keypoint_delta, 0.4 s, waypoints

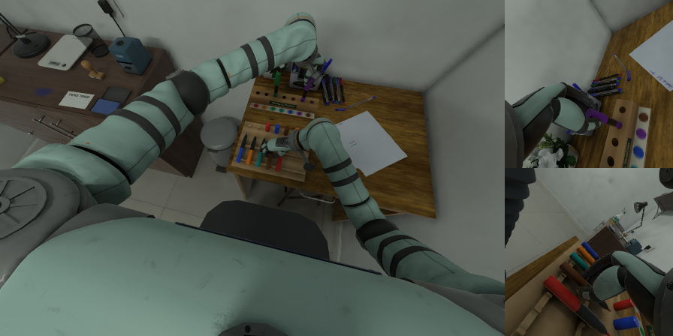R 48 550 253, -15 99 4, -96 -15 23, 13, tips 13 26 104, 18 52 105, 3 51 105. L 179 439 479, -1 100 3, -75 2 -66, 12, tips 13 -27 105, 20 -52 105, 6 -50 105. Base. Camera 577, -3 94 35, 100 3 0

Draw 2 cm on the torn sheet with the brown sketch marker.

R500497500488499503513503497t501507498i500496499m500497499 L500503500492500494506499507t500506500i500494500m500494500 B500500500
